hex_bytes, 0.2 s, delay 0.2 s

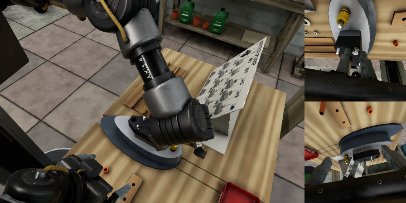R -85 476 157, 35 81 47, -80 0 60, 110. L 43 522 290, -31 88 35, -75 0 -66, 22. Base. Camera 1468, 4 77 63, 100 -5 0

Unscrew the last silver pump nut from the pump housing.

8008008008008008000037FD7F68018E07F99BCCC9800800800
